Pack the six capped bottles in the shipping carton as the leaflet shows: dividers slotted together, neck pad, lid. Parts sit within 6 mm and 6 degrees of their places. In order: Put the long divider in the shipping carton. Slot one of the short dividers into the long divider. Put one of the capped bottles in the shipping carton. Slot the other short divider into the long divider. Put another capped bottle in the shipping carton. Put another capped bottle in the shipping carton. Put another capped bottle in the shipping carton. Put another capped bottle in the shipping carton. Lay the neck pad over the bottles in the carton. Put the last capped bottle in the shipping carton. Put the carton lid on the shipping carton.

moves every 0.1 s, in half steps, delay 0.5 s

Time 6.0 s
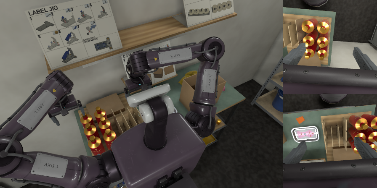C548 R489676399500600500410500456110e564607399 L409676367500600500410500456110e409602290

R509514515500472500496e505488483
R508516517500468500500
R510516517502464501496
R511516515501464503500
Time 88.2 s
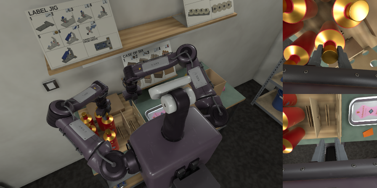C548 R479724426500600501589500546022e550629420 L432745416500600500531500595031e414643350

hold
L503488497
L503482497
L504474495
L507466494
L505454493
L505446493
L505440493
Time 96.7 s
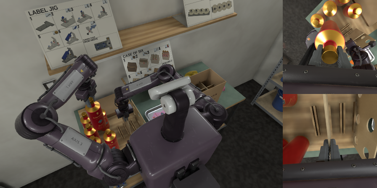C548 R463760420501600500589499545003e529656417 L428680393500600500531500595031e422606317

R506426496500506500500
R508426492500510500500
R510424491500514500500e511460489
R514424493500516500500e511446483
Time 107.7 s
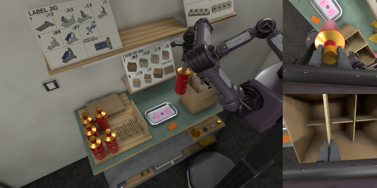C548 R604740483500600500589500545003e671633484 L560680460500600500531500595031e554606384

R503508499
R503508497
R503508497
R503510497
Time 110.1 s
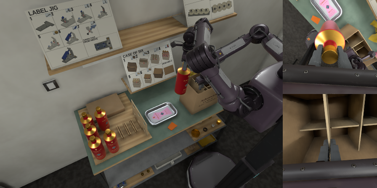C548 R604755483500600500589500545003e667643486 L560680460500600500531500595031e554606384

R503508497
R503510499
R503510499
R503510497
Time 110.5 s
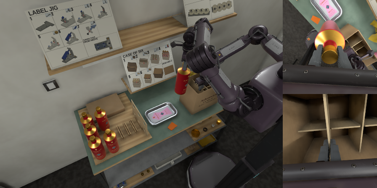C548 R604757483500600500589500545003e666644486 L560680460500600500531500595031e554606384

R503510497
R504508500
R504508500
R503510499
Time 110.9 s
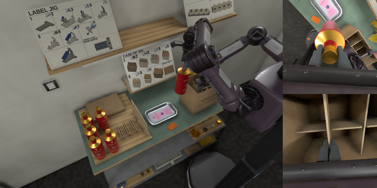C548 R604760483500600500589500545003e666646486 L560680460500600500531500595031e554606384

R503510499
R504510500
R505508498
R503508497e500520504
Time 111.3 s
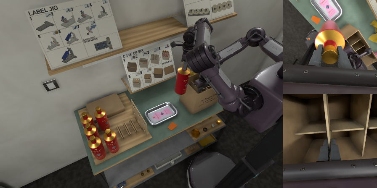C548 R604762483500600500589500545003e665648486 L560680460500600500531500595031e554606384

R503510497
R504510500
R504510500
R503508499
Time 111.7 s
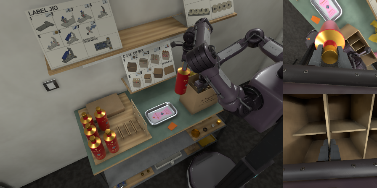C548 R604765483500600500589500545003e665650486 L560680460500600500531500595031e554606384

R503508499
R503510499
R503510497
R503510497
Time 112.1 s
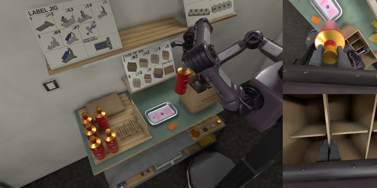C548 R604767483500600500589500545003e665653487 L560680460500600500531500595031e554605384

R503508497
R503508497
R503508499
R503506499
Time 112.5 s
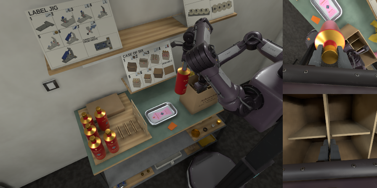C548 R604770483500600500589500545003e664654486 L560680460500600500531500595031e554605384

R504498500
hold
hold
hold
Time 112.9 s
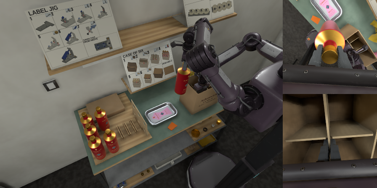C548 R604772483500600500589500545003e663656486 L560680460500600500531500595031e554605384

R503498497
hold
hold
hold
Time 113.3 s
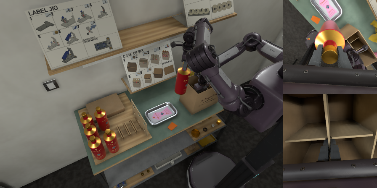C548 R604772483500600500589500545003e664656486 L560680460500600500531500595031e554605384

hold
hold
hold
R504498500500500500517
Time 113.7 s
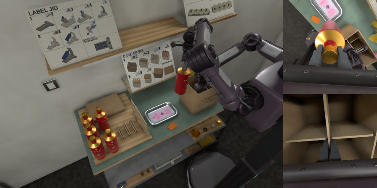C548 R604772483500600500589500545003e664656486 L560680460500600500531500595031e554605384

hold
hold
hold
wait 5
R503496497
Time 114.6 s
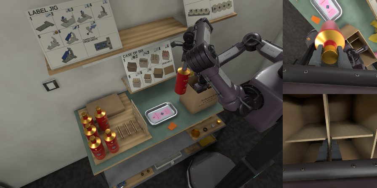C548 R604772483500600500589500545014e664656486 L560680460500600500531500595031e554605384

R503494497500500500504
R503488499
R503484497
R503478497
R505474498502498501505
R505466498
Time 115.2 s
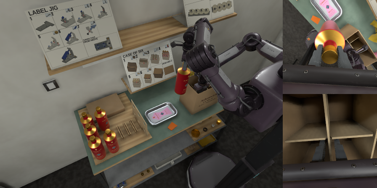C548 R604772483500600500589500545020e664656486 L560680460500600500531500595031e554605384

R503456497500500500497
R503448497
R503444497
R501434498500500500507
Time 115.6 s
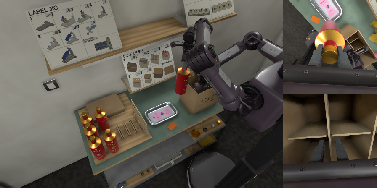C548 R604769483500600500589500545024e664654487 L560680460500600500531500595031e554605384

R503426499
R503420497e512452492
R505418498500500500504
R506420501
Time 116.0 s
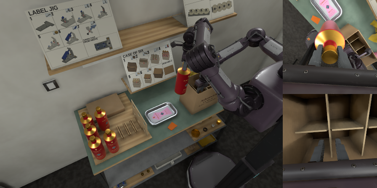C548 R604760483500600501589500545025e667648487 L560680460500600500531500595031e554605384

R512422503498504499506
R521430511498508499500
R528438521500512500506
R538450529500516500500
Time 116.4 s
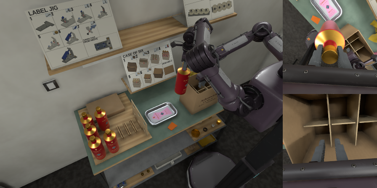C548 R604741482500600501589500546026e671635486 L560680460500600500531500595031e554605384

R547460537500520500505
R554468542500526500500e546486504 L508494501
R559474545500528500506 L513494505
R564476549500530500500 L519494510
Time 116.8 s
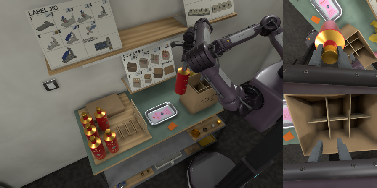C548 R606727484500600500590500543032e676629485 L560680460500600500531500595031e554605384

R570478551500530500506 L528494516
R570478551500530500500 L537496525
R570476551501530498506 L541496531
R567474552500530500500e541494496 L546494535e530492543
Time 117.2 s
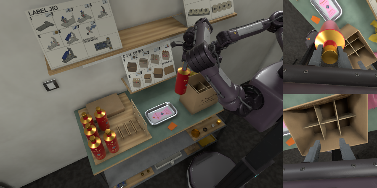C548 R615718492500600500596500528043e687625487 L560680460500600500531500595031e554605385

R564474549500528500500e535484489 L549496538e542484544
R559474540500526500500e526480485 L552496542
R552476535500524500500 L553496540
R544482530501520498500 L551498539
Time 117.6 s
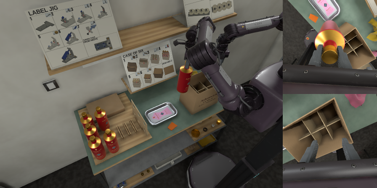C548 R631712505500600500600500502061e703624488 L566680466500600500531501595031e557605391

R533486525501516498500 L549498538e539502547
R522490516500512500500 L548498536
R513492510500508500500 L547496533
L549496534
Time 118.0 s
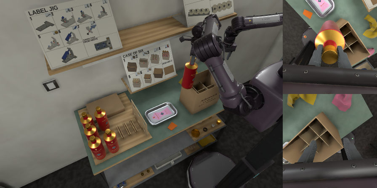C548 R643707515500600500599500483061e711621486 L575680474500600499531501595031e563603398

R502496496 L550494536
L548496536
L545500532
L540502528
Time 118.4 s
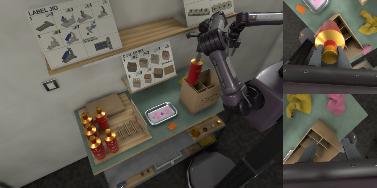C548 R650704522500600500596500470061e715621485 L586681484500600499531501595031e571603408

L533502525
L524502519
L519502512
L510502507
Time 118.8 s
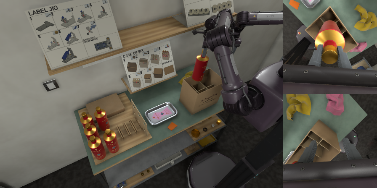C548 R651704523500600500595500469061e715621485 L597681493500600499531501595031e580605417

L504502500
hold
L500498496
hold
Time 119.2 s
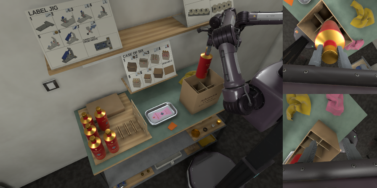C548 R651704523500600500595500469061e715621485 L605682500499600499531501595031e588608423

hold
hold
L499496493
hold
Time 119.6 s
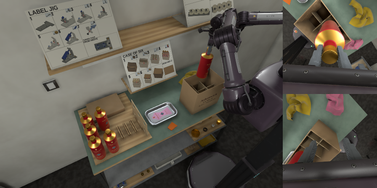C548 R651704523500600500595500469061e715621485 L607683502499600500531501595031e590610425

hold
hold
hold
hold
R497498492 L497496492
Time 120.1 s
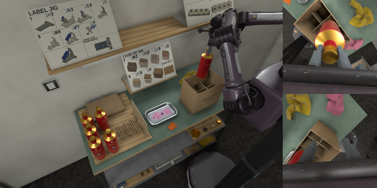C548 R651704523500600500595500469061e715621485 L607684502499600500531501595031e590610425

L495496491
hold
R498498495
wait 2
L499498493
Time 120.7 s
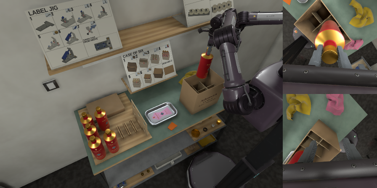C548 R651704522500600500595500469061e715621485 L607684501499600500531501595031e590610425

L499500493
L499504493501500498500
L501508494
L500512496
L502516496
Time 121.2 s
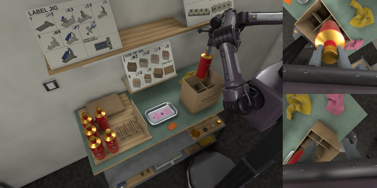C548 R651704522500600500595500469061e715621485 L606684501499600500531501595031e590610425

L502522496e499510508
L502526494
L501530494
L500530496
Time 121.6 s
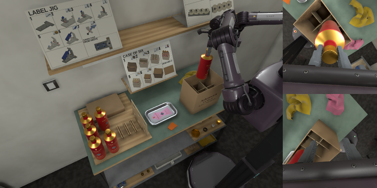C548 R651704522500600500595500469061e715621485 L606686501500600500531500595031e588610425

L500532496
L497534497
L495532496
L497528497
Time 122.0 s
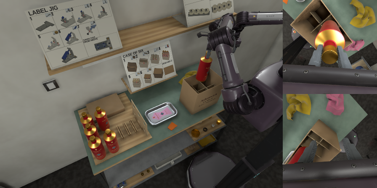C548 R651704522500600500595500469061e715621485 L607692501500600500531500595031e586612426

L497526497
L498524495
L498520495
L500516496
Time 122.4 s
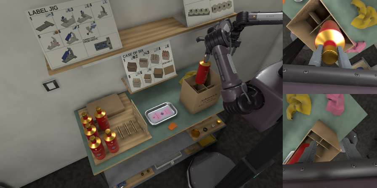C548 R651704522500600500595500469061e715621485 L607701502500600500531500595031e583616428

L500510496
L500506496
L500502496
hold
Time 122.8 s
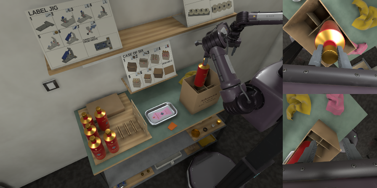C548 R651704522500600500595500469061e715621485 L606707502500600500531500595031e582619430

L498496495
hold
hold
hold
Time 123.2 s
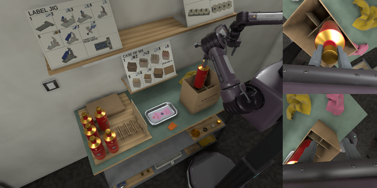C548 R651704522500600500595500469061e715621485 L606711502500600500531500595031e581621431

hold
L500496496
L502496496
L502498496
L500500496
L500502496
L500504496
L500504496
L500504496
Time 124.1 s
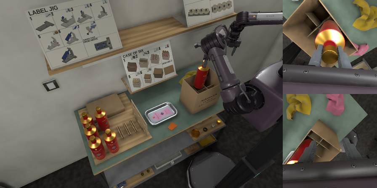C548 R651704522500600500595500469061e715621485 L606711502500600500531500595031e581621431

L500506496
L498506495
L498506495
L498504495
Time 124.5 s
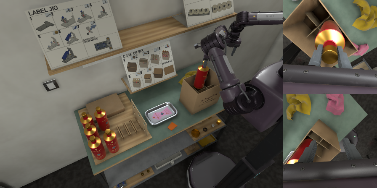C548 R651704522500600500595500469061e715621485 L607713503500600500531500595031e581622432

L498504495
L501504494
L501504494
L500502496
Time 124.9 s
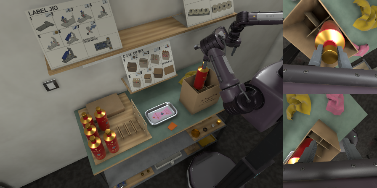C548 R651704522500600500595500469061e715621485 L607715503500600500531500595031e580624433

hold
hold
hold
L498498495
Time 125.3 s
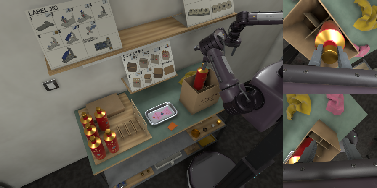C548 R651704522500600500595500469061e715621485 L607717502500600500531500595031e580624433

L498504495
L500510496
L500516496
L500524496e507514509
L500528496
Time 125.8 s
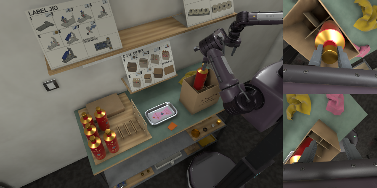C548 R651704522500600500595500469061e715621485 L607718503500600500531500595031e580625433

L501528494
L498526495
L498528495
L498528495
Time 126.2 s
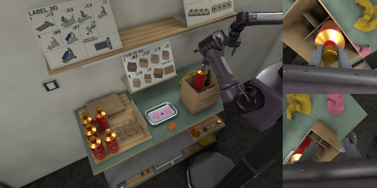C548 R651704522500600500595500469061e715621485 L607721503500600500531500595031e580627434

L498530495
L498528495
L500530496
L499528497
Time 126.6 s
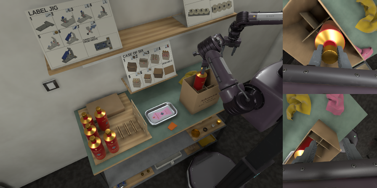C548 R651704522500600500595500469061e715621485 L607730503500600500531500595031e579631436

L500528496
L498528495
L498524495
L500518496
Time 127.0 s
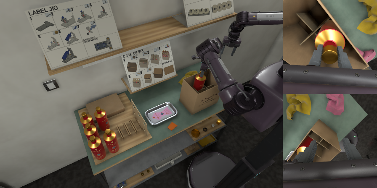C548 R651704522500600500595500469061e715621485 L606737502500600500531500595031e579636438

L501512494
L501506494e498520506
hold
hold
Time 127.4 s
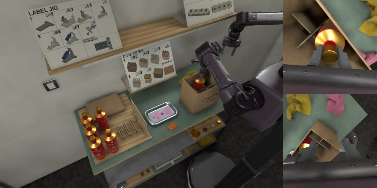C548 R651704522500600500595500469061e715621485 L606744502500600500531500595031e579639439

hold
hold
hold
hold
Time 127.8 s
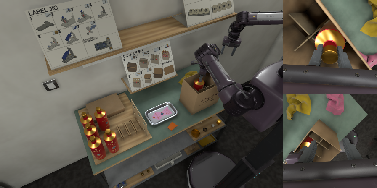C548 R651704522500600500595500469061e715620485 L607748502500600500531500595031e579643440

L499494497
hold
L499494497
hold
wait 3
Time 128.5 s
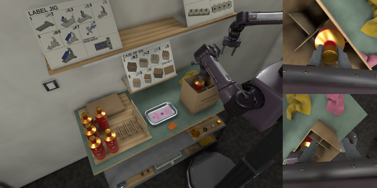C548 R651704522500600500595500469061e715620485 L607748502500600500531500595031e578643440

L500496496
L500498496
L500500496
L500502496
L500502496
L500500496
L500500496
L498500495
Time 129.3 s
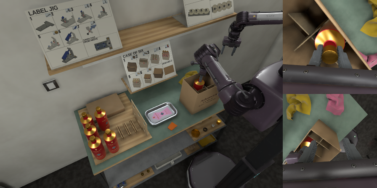C548 R651704522500600500595500469061e715620485 L607748503500600500531500595031e579644440

L498500495
L498502495
L500502496
L500494496
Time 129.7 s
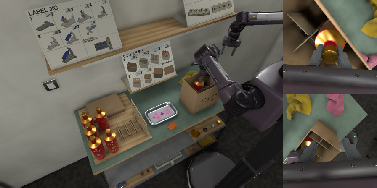C548 R651704522500600500595500469061e715620485 L607750503500600500531500595031e579645441

hold
hold
hold
hold
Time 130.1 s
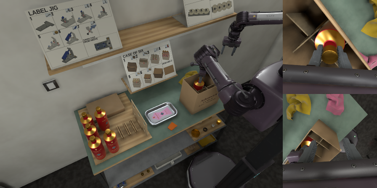C548 R651704522500600500595500469061e715620485 L607751503500600500531500595031e579645441

hold
hold
hold
L498492495
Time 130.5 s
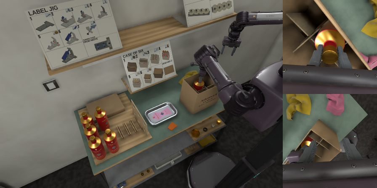C548 R651704522500600500595500469061e715620485 L607751503500600500531500595031e579645441

hold
L496494494
hold
L497496497
L497496497
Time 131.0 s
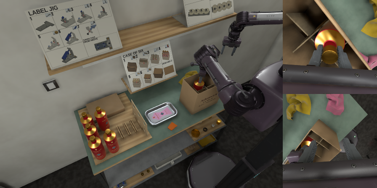C548 R651704522500600500595500469061e715620485 L607751503500600500531500595031e579645441

L500498496
hold
hold
L500500496500500500517
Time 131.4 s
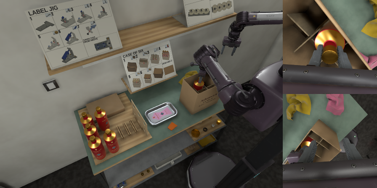C548 R651704522500600500595500469061e715620485 L606751502500600500531500595031e578645440

hold
hold
hold
hold
hold
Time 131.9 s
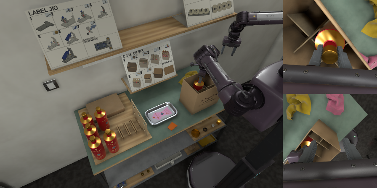C548 R651704522500600500595500469061e715620485 L606751502500600500531500595031e578645440

hold
hold
hold
hold
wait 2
